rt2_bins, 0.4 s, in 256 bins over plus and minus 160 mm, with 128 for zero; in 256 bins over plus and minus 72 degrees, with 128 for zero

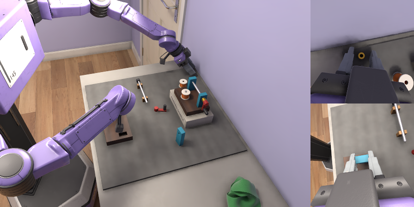R 457 -11 90, -23 60 -77, 93 37 1, 29. L 768 330 32, 64 0 -76, 0 -100 0, 40. Base. Camera 635 -656 790, -3 69 -72, 100 8 3

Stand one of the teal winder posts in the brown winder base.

0 127 128 127 128 128 128 110 128 128 128 128 128 128 231 128 128 128
